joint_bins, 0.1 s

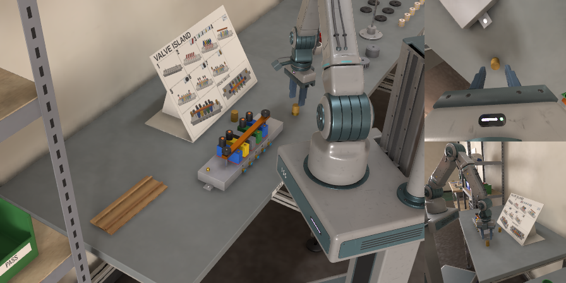R joints 103 43 0 110 0 26 -112, -44 -468 63, 0 0 -100, 17 -99 0, 43. Torso joints 602. Base. Camera 692 1003 1148, -23 -75 -62, -96 29 0

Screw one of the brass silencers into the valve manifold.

128 129 128 128 128 127 128 100 128 128 128 128
